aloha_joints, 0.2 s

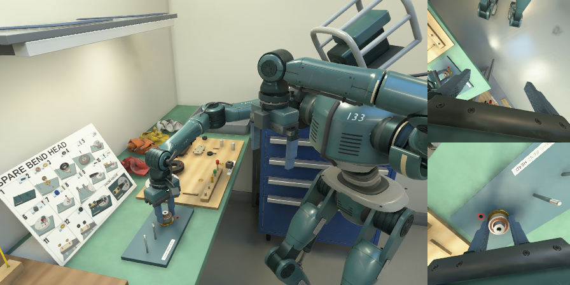R joints 85 29 -94 57 -90 82 -80, 602 -235 37, 0 1 -100, 95 32 1, 39. L joints 127 20 -98 88 -55 97 -112, 414 47 327, 0 0 -100, 0 100 0, 110. Torso joints 335. Base. Camera 853 519 662, -46 -78 -43, -85 52 -4
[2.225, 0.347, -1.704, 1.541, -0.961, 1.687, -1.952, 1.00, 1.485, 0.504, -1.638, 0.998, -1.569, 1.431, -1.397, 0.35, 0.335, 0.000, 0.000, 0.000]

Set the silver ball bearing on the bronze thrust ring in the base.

[2.225, 0.347, -1.704, 1.542, -0.961, 1.687, -1.952, 1.00, 1.477, 0.502, -1.640, 0.994, -1.571, 1.423, -1.399, 0.27, 0.335, 0.000, 0.000, 0.000]
